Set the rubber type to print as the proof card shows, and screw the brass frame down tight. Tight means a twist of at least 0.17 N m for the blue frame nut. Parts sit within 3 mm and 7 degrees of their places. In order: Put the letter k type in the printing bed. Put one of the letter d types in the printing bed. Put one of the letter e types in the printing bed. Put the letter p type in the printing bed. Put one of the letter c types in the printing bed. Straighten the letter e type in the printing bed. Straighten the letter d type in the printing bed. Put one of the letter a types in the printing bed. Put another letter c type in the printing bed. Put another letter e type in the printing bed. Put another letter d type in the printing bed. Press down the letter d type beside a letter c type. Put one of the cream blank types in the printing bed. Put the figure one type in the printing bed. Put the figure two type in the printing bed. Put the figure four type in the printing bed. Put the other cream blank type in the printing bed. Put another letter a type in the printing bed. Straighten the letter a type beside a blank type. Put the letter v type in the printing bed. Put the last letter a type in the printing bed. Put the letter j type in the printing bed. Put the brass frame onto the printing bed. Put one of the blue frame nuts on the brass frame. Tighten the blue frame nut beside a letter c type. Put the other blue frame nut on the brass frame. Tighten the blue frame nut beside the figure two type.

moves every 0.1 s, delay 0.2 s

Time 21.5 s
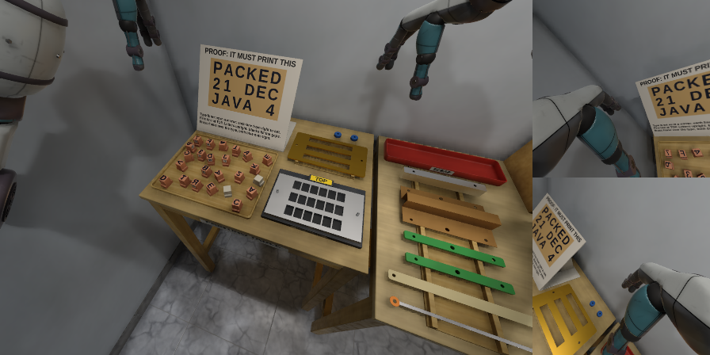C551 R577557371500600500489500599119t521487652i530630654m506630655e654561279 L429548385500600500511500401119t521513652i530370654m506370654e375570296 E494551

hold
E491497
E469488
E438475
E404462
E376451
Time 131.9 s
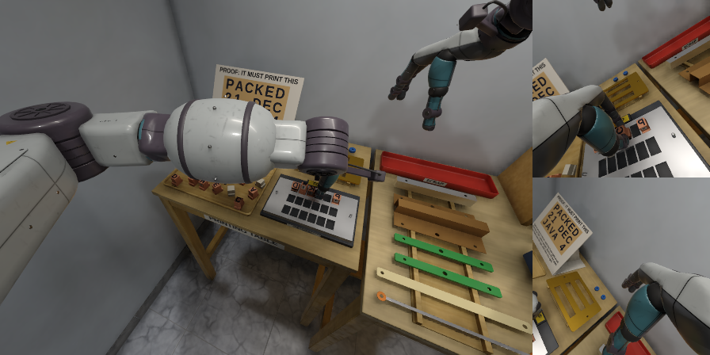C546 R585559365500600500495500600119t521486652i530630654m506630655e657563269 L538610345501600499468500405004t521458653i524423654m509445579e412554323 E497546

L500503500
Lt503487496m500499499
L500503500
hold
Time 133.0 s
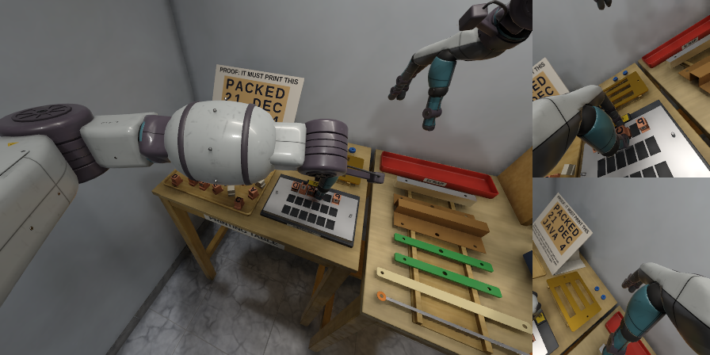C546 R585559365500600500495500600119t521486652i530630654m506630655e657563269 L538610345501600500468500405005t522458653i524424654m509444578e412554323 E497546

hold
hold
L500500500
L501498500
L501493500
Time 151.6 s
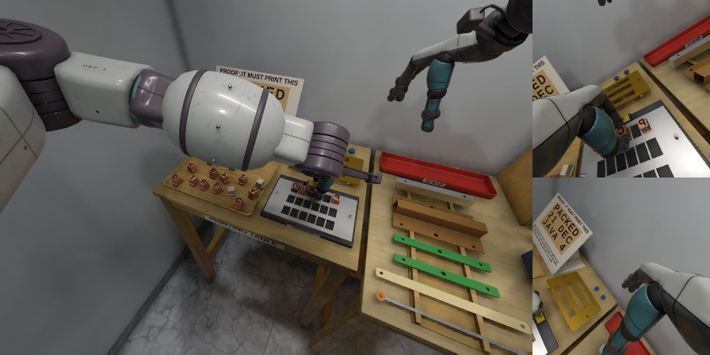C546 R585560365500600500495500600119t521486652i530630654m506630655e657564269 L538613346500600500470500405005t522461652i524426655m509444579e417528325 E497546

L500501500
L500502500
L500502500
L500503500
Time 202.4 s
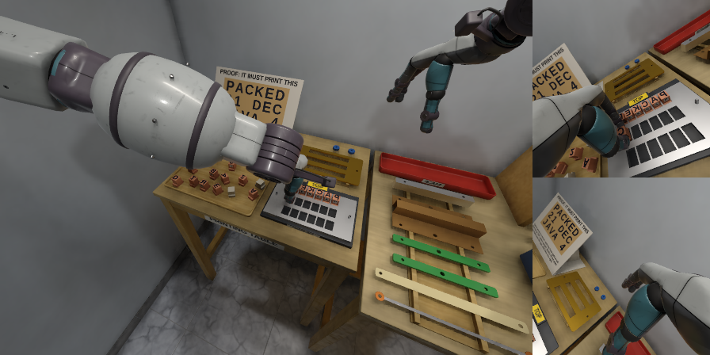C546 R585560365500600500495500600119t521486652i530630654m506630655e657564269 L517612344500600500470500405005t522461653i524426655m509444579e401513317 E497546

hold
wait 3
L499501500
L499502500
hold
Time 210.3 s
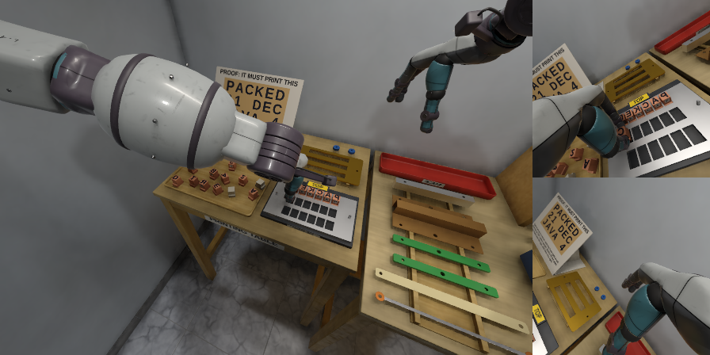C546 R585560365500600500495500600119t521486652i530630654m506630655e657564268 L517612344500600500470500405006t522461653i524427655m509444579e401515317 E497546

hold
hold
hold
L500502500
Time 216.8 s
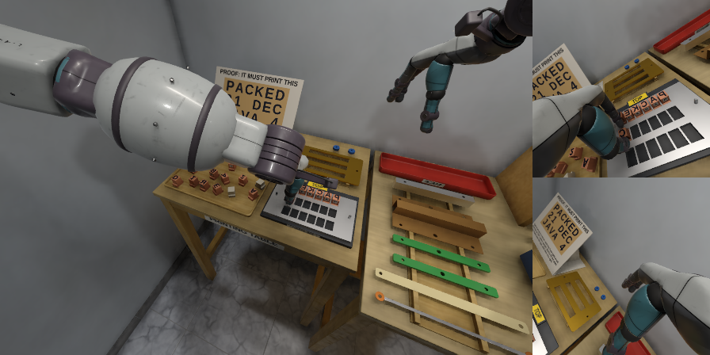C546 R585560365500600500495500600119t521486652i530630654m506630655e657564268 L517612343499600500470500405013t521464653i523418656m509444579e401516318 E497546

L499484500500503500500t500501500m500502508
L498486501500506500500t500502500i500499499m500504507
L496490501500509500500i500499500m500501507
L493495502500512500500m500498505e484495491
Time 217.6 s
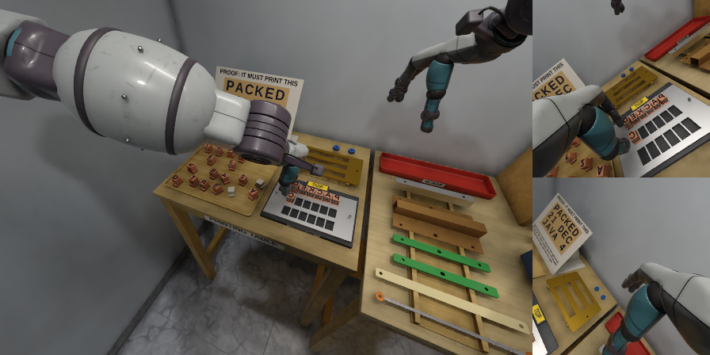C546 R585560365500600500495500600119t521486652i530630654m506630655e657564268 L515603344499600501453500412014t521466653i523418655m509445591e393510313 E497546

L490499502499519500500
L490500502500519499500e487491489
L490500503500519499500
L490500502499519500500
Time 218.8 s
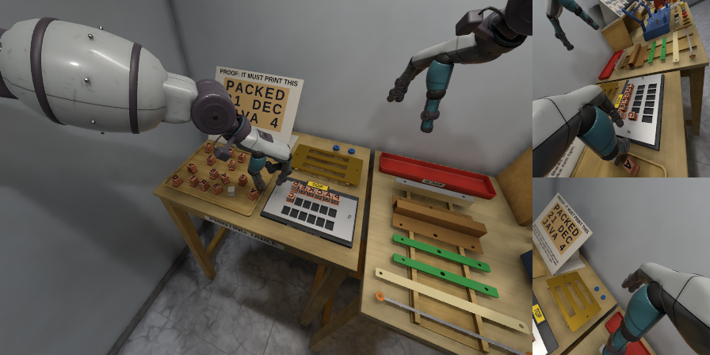C546 R585560365500600500495500600119t521486652i530630654m506630655e657564268 L502603346499600501403499476014t521466653i523418655m509446592e378510303 E497546

L490500502500519500500
L490501502499519500500e499520503
L490501502499519500500
L490501502499519501500
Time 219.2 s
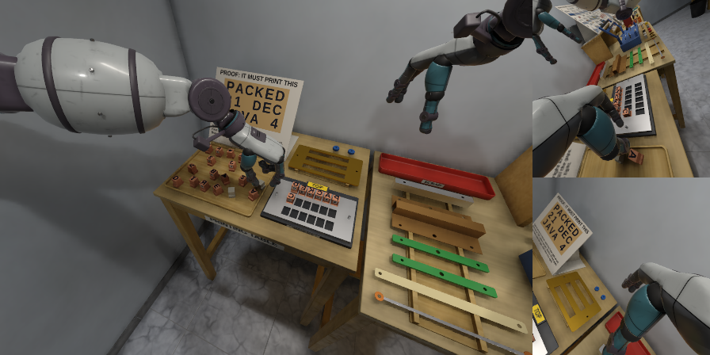C546 R585561365500600500495500600119t521486652i530630654m506630655e657564268 L498604347500600501400500504014t521466653i523418655m509446592e374522303 E497546

L490500502500519501500
L490500502500519501500e508508507
L490501502500519501500
L491500503499519501500
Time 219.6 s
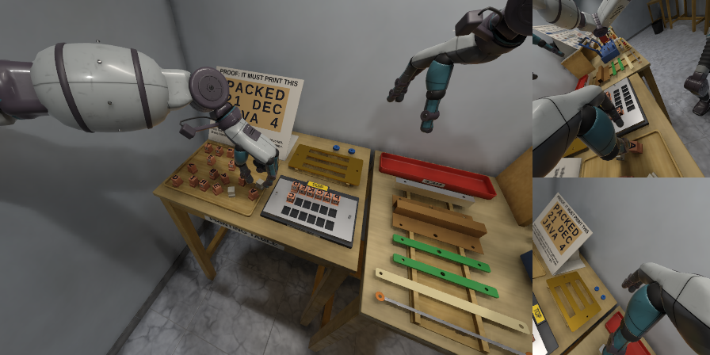C546 R585560365500600500495500600119t521486652i530630654m506630655e657564268 L494603347500600501405500531014t521466653i523418655m509446592e375528304 E497546

L490500502499519501500e511504508
L490501502500519501500
L491501502500519501500
L491501501500519502500e513501509
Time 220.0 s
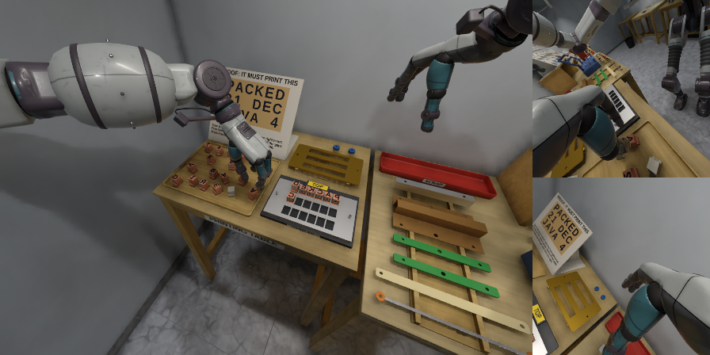C546 R585560365500600500495500600119t521486652i530630654m506630655e657564268 L489603348501600500418500557014t521466653i523418655m509446592e378531307 E497546

L491500502500519502500
L491500502500519501500
L491501503500518501500e513499508
L490501502500518502500
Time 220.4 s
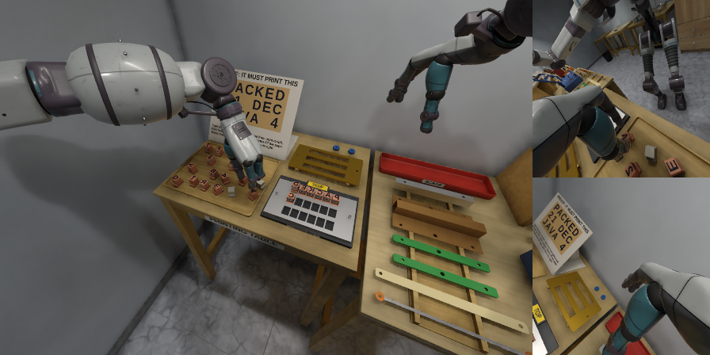C546 R585560365500600500495500600119t521486652i530630654m506630655e657564268 L485604349501600501436500577014t521466653i523418655m509446592e382532310 E497546

L490500502500519502500
L491501502500519501500
L491500503500519501500e512497507
L491500502500519502500
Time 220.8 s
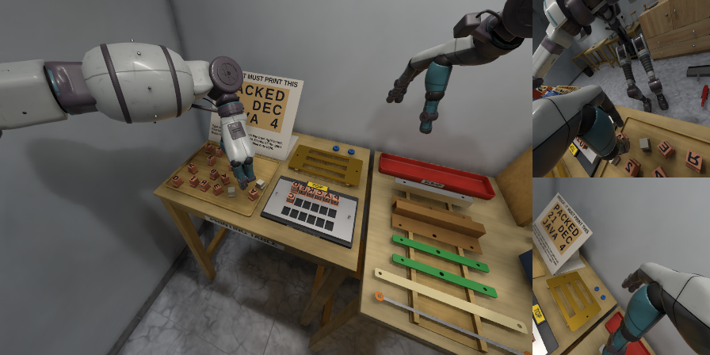C546 R585561365500600500495500600119t521486652i530630654m506630655e657564268 L481604350501600500460500592014t521466653i523418655m509446592e386533313 E497546

L491500502500518502500
L495500501500511501500
L498500501
hold
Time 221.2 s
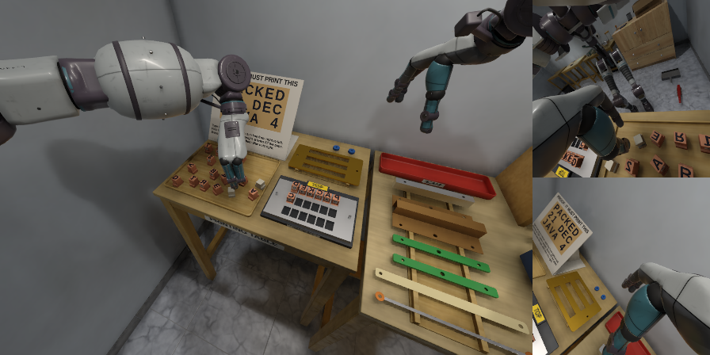C546 R585560365500600500495500600119t521486652i530630654m506630655e657564268 L477604351501600500486500599014t521466653i523418655m509446592e390533315 E497546

hold
L496500501501508501500e504495502
L491500501501516501500
L490500501500519500500
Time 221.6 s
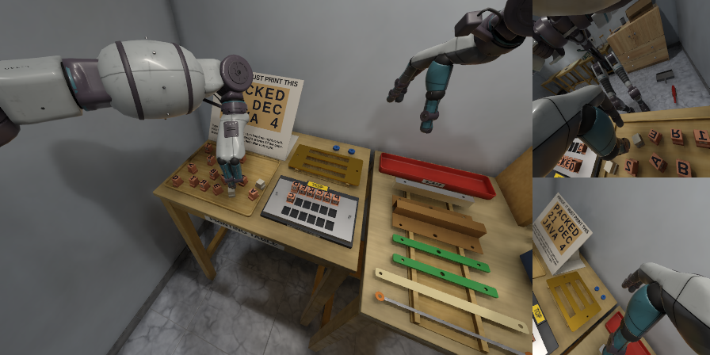C546 R585560365500600500495500600119t521486652i530630654m506630655e657564268 L476604351500600500491500600014t521466653i523418655m509446592e391533315 E497546

L490500502500519500500e506495503
L490500503500519501500e509482503
L490500502500519501500e508479502
L490499501500519501500
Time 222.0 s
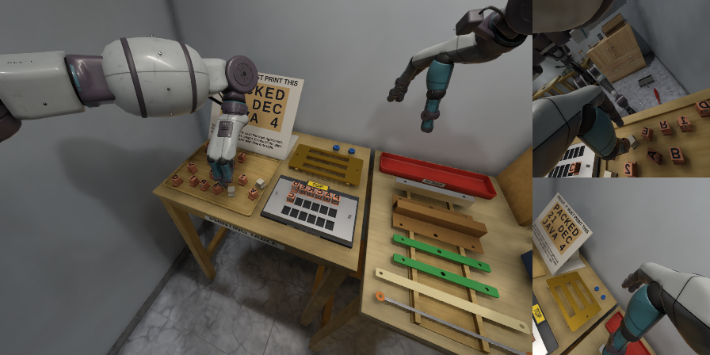C546 R585560365500600500495500600119t521486652i530630654m506630655e657563268 L472603352500600500518500598014t521466653i523418655m509446592e393530316 E497546

L490501501500519501500e505487501
L491499502500519500500e506478500
L491499502500518501500
L491500502500517501500e501491499
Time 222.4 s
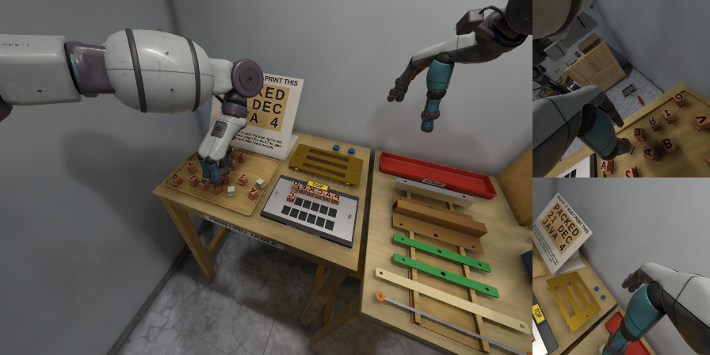C546 R585560365500600500495500600119t521486652i530630654m506630655e657563268 L468603352500600500545500589014t521466653i523418655m509446592e395523316 E497546

L491505501500516501500
L493507501501513500500
L495510500500510500500
L497510500500507500500
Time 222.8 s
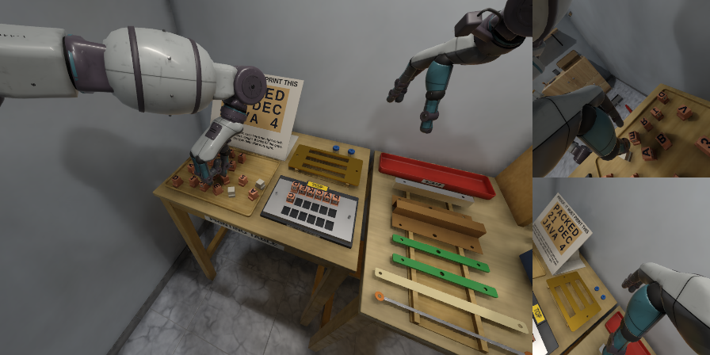C546 R585561365500600500495500600119t521486652i530630654m506630655e657564268 L464605353500600500566500575014t521466653i523418655m509446592e396520316 E497546

L498508501500504500500
L499506500501502500500
L499504500
hold
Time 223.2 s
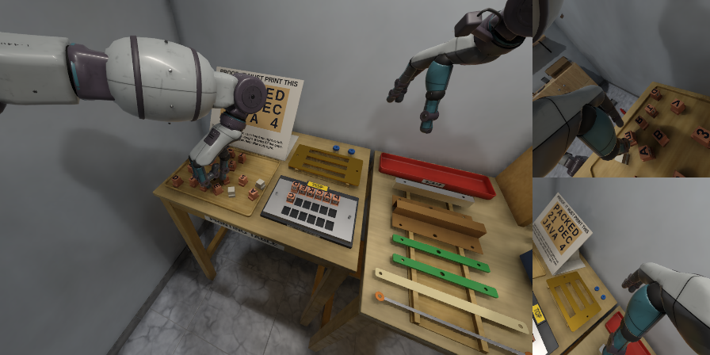C546 R585561365500600500495500600119t521486652i530630654m506630655e657564268 L463609353500600500572500569014t521466653i523418655m509446592e395522316 E497546

hold
hold
L499502500
L499503501e502499501
L499505501
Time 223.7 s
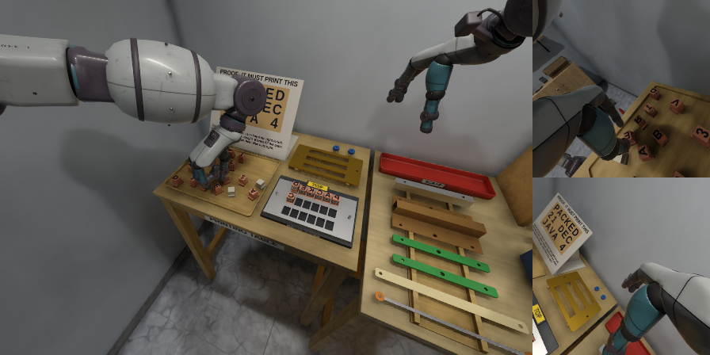C546 R585561365500600500495500600119t521486652i530630654m506630655e657564268 L462609353500600501572499569014t521466653i523418655m509446592e395522316 E497546

L499506501
L499508500
L500508500
L500507500
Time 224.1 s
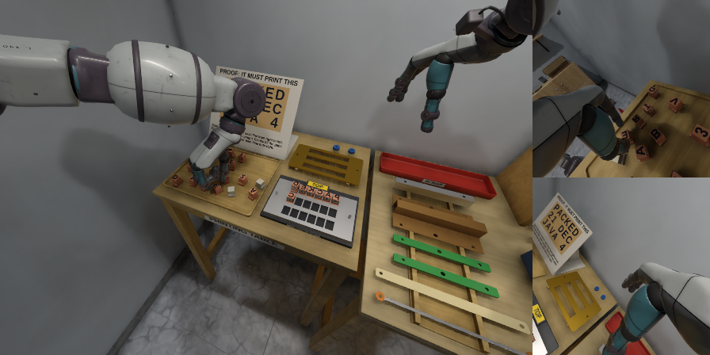C546 R585560365500600500495500600119t521486652i530630654m506630655e657564268 L462611354500600501572499569014t521466653i523418655m509446592e395522316 E497546

L500507500
L500506500
L500505500
L500503500
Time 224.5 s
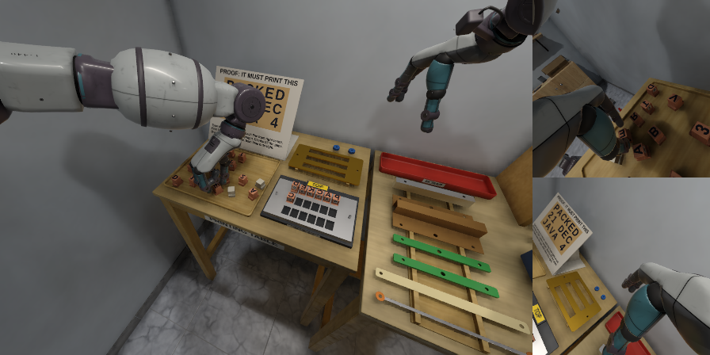C546 R585560365500600500495500600119t521486652i530630654m506630655e657564268 L462615354500600501572500569014t521466653i523418655m509446592e396524317 E497546

L500502500
Lt500499501i500502500
Lt500496500i500506500
Lt500495500
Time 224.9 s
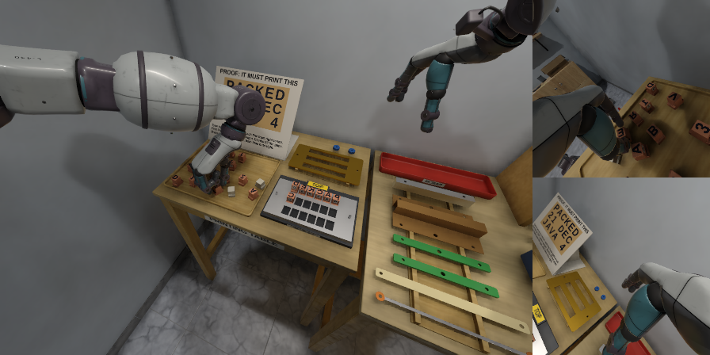C546 R585560365500600500495500600119t521486652i530630654m506630655e657564268 L462616354500600501572499569014t521466653i523418655m509446592e396525317 E497546

Lt500495500i501506500
Lt500496500i501506500
Lt500498499i500503499
Lt501493497i501507497m500500498
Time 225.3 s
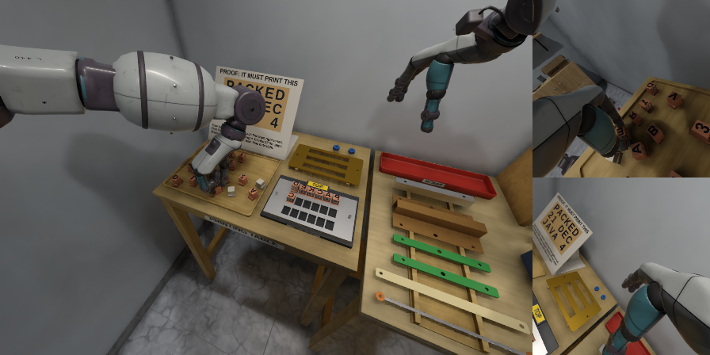C546 R585560365500600500495500600119t521486652i530630654m506630655e657564268 L462615354500600501572499569007t521462654i524424655m509446592e396525317 E497546

Lt501487496i502512495m500501496
Lt501486496i502513496
Lm500500496
Lm500500496
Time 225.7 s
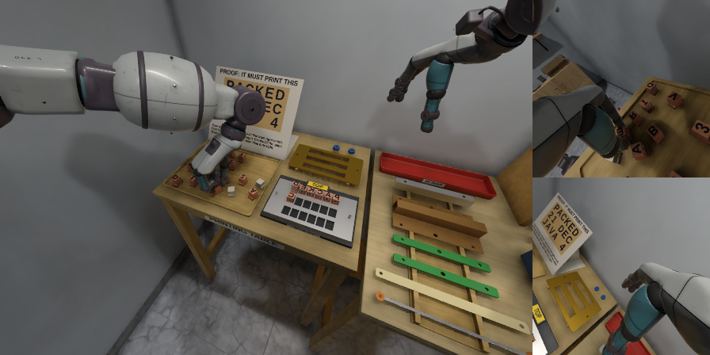C546 R585560365500600500495500600119t521486652i530630654m506630655e657564268 L462615354500600501572499569005t521461653i524426654m509446589e396525317 E497546

Lm500500496
Lm500500496
hold
L501498500t502487497m500500496
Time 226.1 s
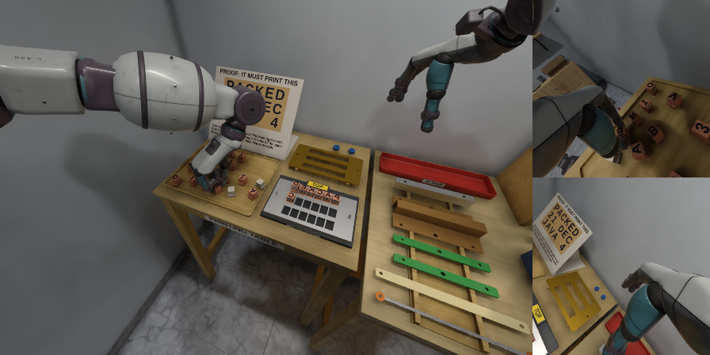C546 R585560365500600500495500600119t521486652i530630654m506630655e657564268 L462615354500600501572499569004t521461653i524426655m509446585e396525317 E497546

L501495500
L501491500e502492500
L500488499m500499498
L500485499
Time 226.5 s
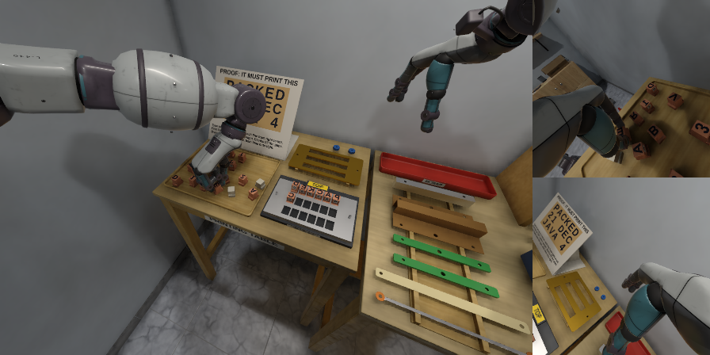C546 R585560365500600500495500600119t521486652i530630654m506630655e657563268 L462614354500600501572499569004t521460653i524425655m509446580e396524317 E497546

L500483500
L500483500499499501500
L501485500499497501500
L503487500500494500500e501492499
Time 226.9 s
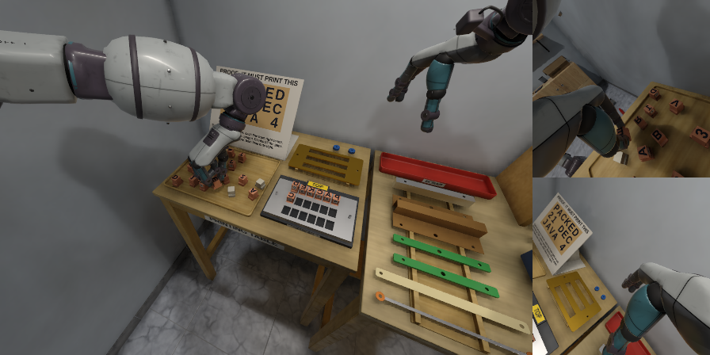C546 R585560365500600500495500600119t521486652i530630654m506630655e657564269 L462607353500600501572499569005t521460653i524425655m509445579e395521316 E497546

L505489499500491500500
L507492499500488500500
L508496499500486500500
L509498498500484500500
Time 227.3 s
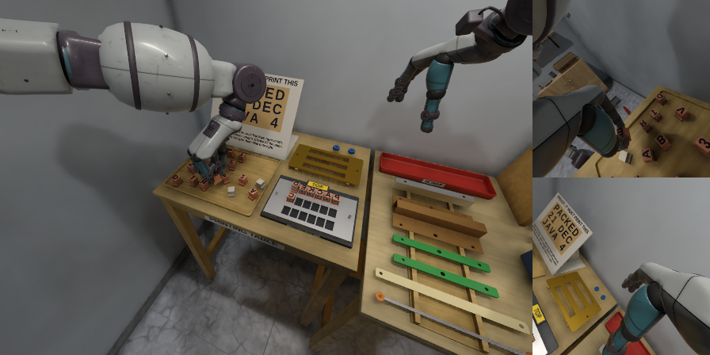C546 R585560365500600500495500600119t521486652i530630654m506630655e657564269 L464602353499600500565500576005t521460653i524425655m509445579e396518316 E497546

L510500498499482499500e501503501
L511500497499481499500
L511500497500481500500
L511501497500481500500e498503500
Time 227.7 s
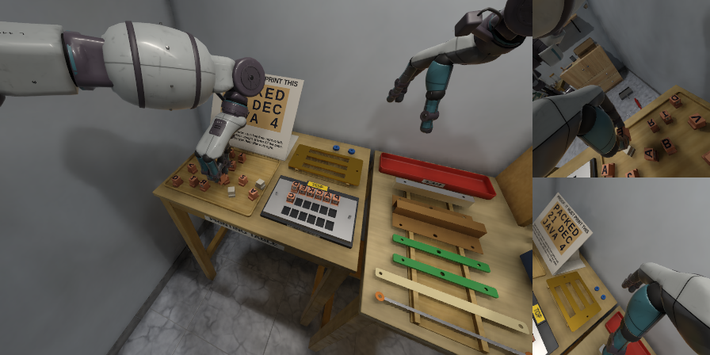C546 R585561365500600500495500600119t521486652i530630654m506630655e657564268 L468602352500600500544500590005t521460653i524425655m509445579e396520316 E497546

L511500498500481499500
L511499498500481499500
L510499498500481499500e495501498
L510500498500481499500
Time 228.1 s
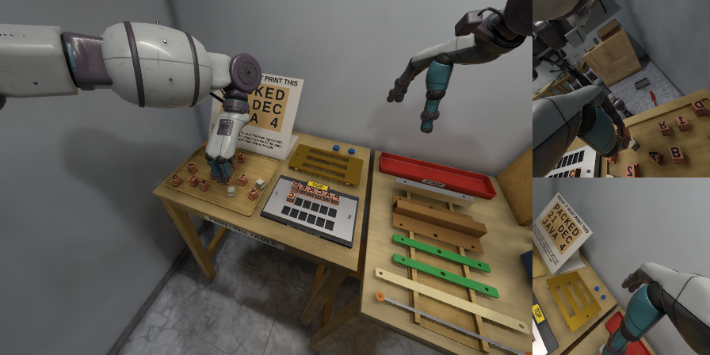C546 R585560365500600500495500600119t521486652i530630654m506630655e657564268 L473602351499600500517500599005t521460653i524425655m509445579e396521316 E497546

L510500498500482499500
L511501498500482499500e493502497
L511501499500481499500
L510500498500481499500
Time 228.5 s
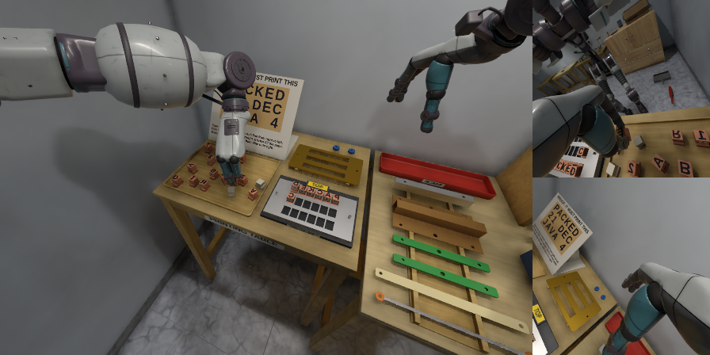C546 R585560365500600500495500600119t521486652i530630654m506630655e657563268 L478602350499600500486500599005t521460653i524425655m509445579e393521315 E497546

L510499498500481499500e491499495
L510500497500481499500
L510500497500481499500
L510502496500481499500e489500494
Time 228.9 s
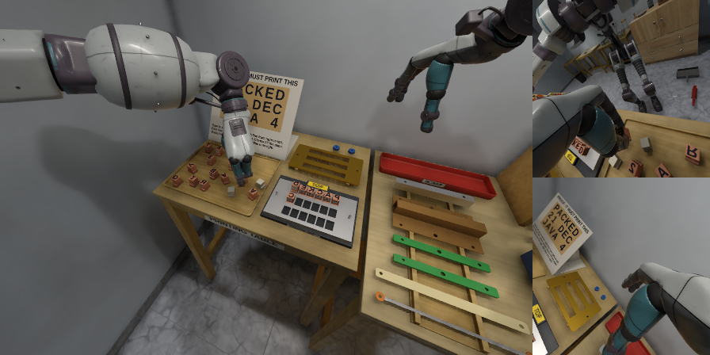C546 R585560365500600500495500600119t521486652i530630654m506630655e657564268 L482602350499600500462500593005t521460653i524425655m509445579e391522314 E497546

L511500498500482499500
L511500498501482500500
L511500497501481500500e489496492
L510500497500481499500
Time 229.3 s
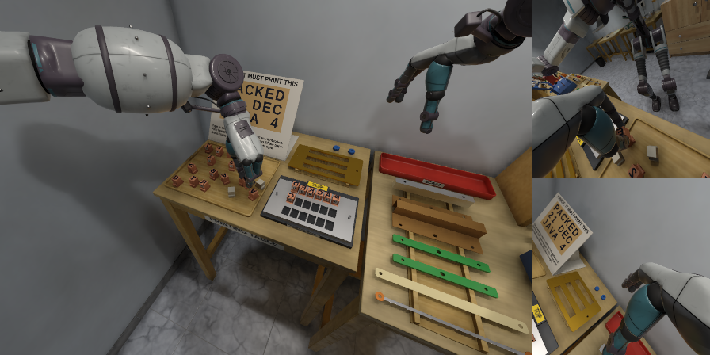C546 R585561365500600500495500600119t521486652i530630654m506630655e657564268 L487602348499600500439500579005t521460653i524425655m509445579e387521312 E497546

L510500498500481499500e489495492
L510500498501481499500
L511499498501482499500
L511499497501482499500e493489493
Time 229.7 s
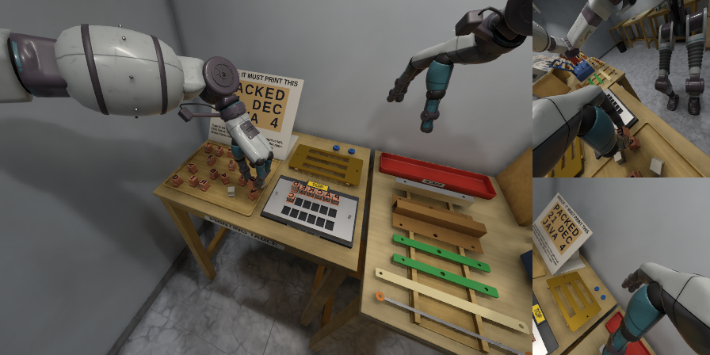C546 R585560365500600500495500600119t521486652i530630654m506630655e657564268 L491602347499600500419499558005t521460653i524425655m509445579e383519309 E497546

L511500497501481499500
L511500497501481499500
L510500497500481499500e497485494
L510499498500481499500
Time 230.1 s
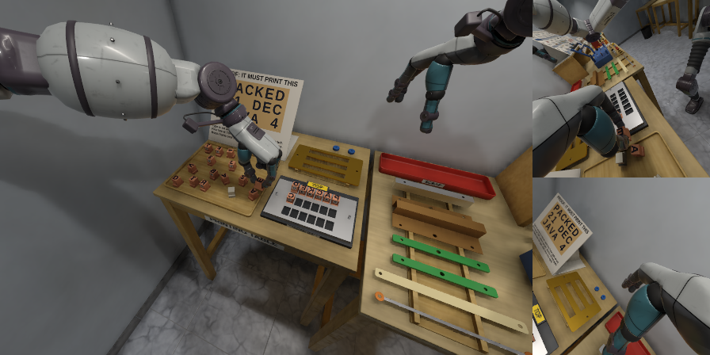C546 R585561365500600500495500600119t521486652i530630654m506630655e657564268 L496602347499600500406499534005t521460653i524425655m509445579e381515307 E497546

L511500498501482500500
L511500497501482500500t503487496m500499500
L511500496501481500500
L511500496501481500500e511473497
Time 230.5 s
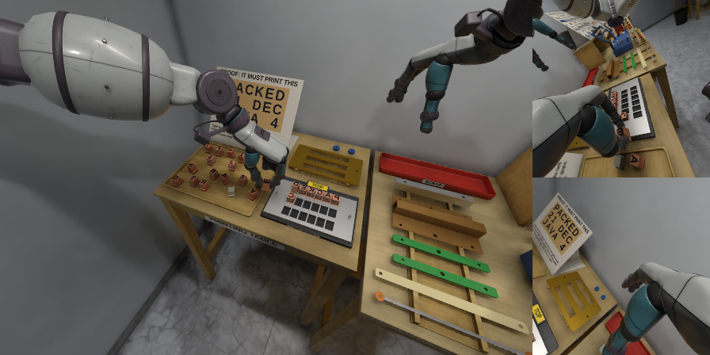C546 R585561365500600500495500600119t521486652i530630654m506630655e657564268 L501602346499600500400499507005t521460653i524425655m509445579e381508305 E497546

L511500497501481500500e513474497
L510500498501482500500e519468498
L510499498501483499500e525462497
L507498498501489499500
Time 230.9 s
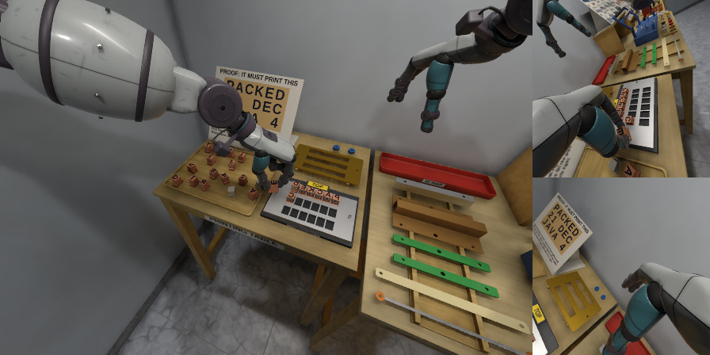C546 R585560365500600500495500600119t521486652i530630654m506630655e657563268 L505602344499600500402499479005t522460653i524425655m509444579e386496304 E497546

L502500498500496500500
hold
hold
hold
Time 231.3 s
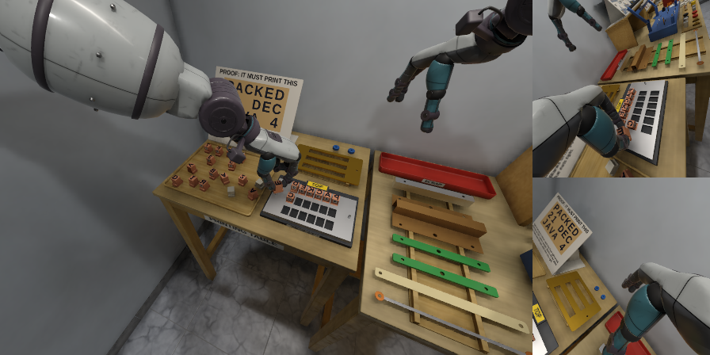C546 R585560365500600500495500600119t521486652i530630654m506630655e656564269 L507601344500600500406500466005t522460653i524425655m509444579e393485303 E497546

hold
L504500499500494500500e513486500
L507501499500488500500e523477499
L509500497500486500500e518485501
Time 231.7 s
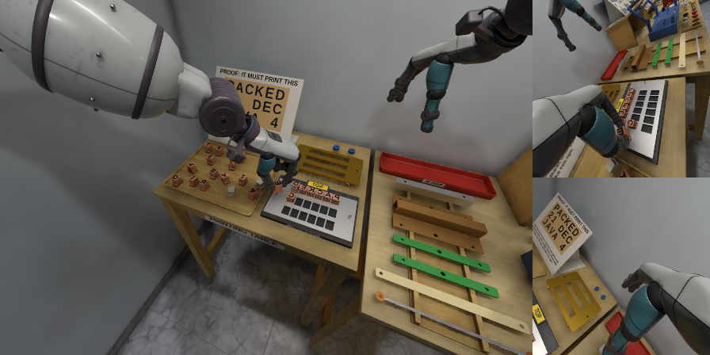C546 R585560365500600500495500600119t521486652i530630654m506630655e657564268 L508602344500600500406500465005t522460653i524425655m509444579e393486303 E497546

L510501496500484501500e499510505
L510500498501482500500e485530510
L509501498501481500500e483541512
L510499499501481500500e490536512
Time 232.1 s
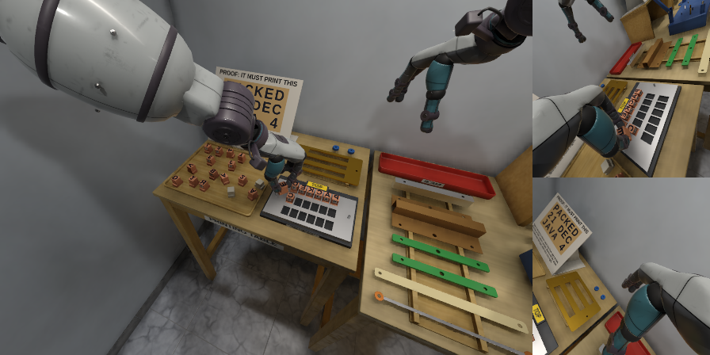C546 R585560365500600500495500600119t521486652i530630654m506630655e656563269 L511602343499600499416499446005t522460653i524425655m509444579e398482304 E497546

L511501498500481500500
L513500498501481500500
L512500497501481500500
L511500497501481500500e520504511
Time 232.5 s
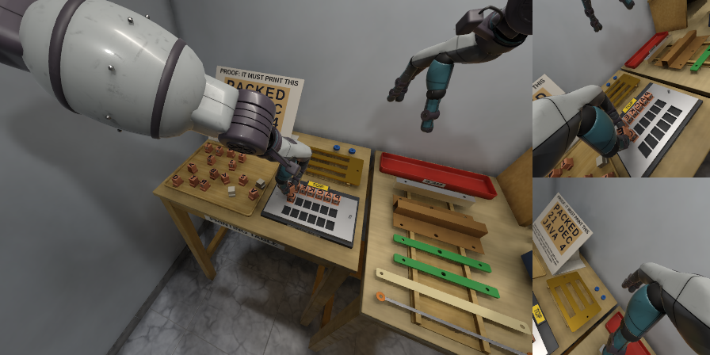C546 R585560365500600500495500600119t521486652i530630654m506630655e657564268 L516602342499600500434499425005t522460653i524425655m509444579e395495308 E497546

L510500497500483500500
L509501497500485500500t501488497
L507501498500488500500
L505503499500491501500
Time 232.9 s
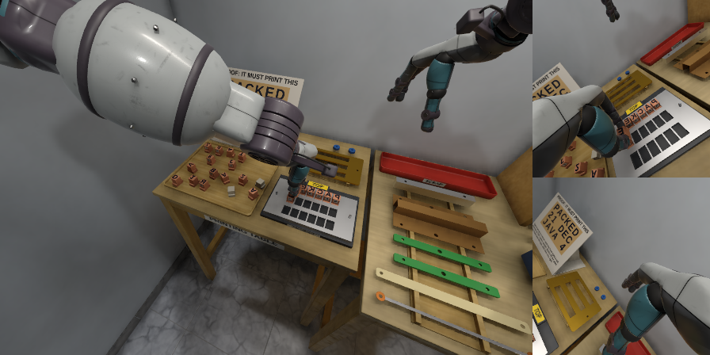C546 R585560365500600500495500600119t521486652i530630654m506630655e657563269 L520601341500600500456500410005t522460653i524425655m509444579e402498313 E497546

L503505499500494501500e514500505
L502507499501496500500
L501506500
L501505500500500501500
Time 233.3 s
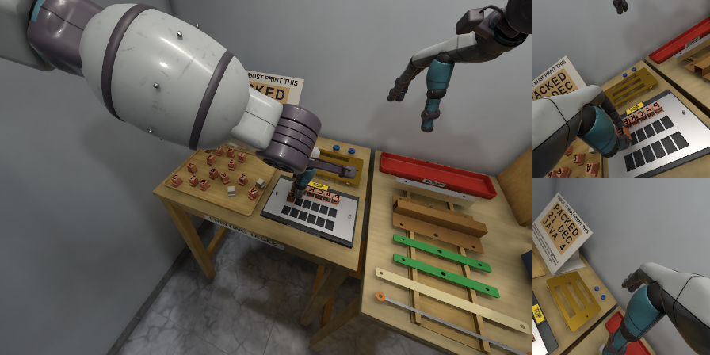C546 R585560365500600500495500600119t521486652i530630654m506630655e657564269 L522603340500600500468500405005t522460653i524425655m509444579e408499316 E497546

hold
hold
hold
hold
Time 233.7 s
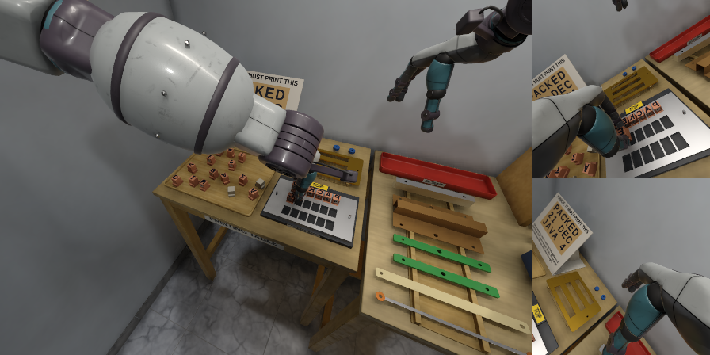C546 R585560365500600500495500600119t521486652i530630654m506630655e657563268 L523605341499600500469500405005t522460653i524425655m509444579e410500317 E497546

L500500499501500500500
L501500498505501502500
L502501497508501503500
L503501497510501504500
L502502498508501503500e516496503
